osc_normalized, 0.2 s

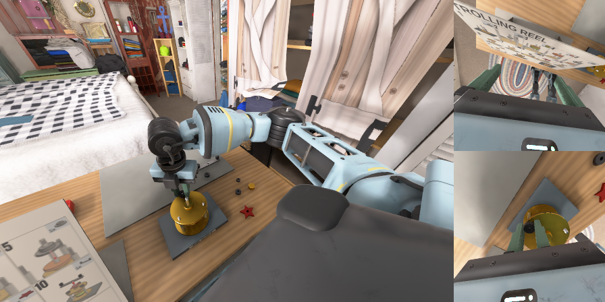R 481 -140 107, 1 0 -100, -71 -71 -1, 22. L 437 283 338, 0 0 -100, 0 -100 0, 110. Base. Head -42 39. Camera 178 -56 502, 58 -52 -63, -66 -75 0

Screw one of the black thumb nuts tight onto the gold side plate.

[0.003, 0.002, -0.001, 0.000, -0.001, -0.673, 0.75, 0.000, 0.000, 0.000, 0.000, 0.000, 0.000, -1.00, 0.000, 0.000, 0.000, 0.000, 0.000]
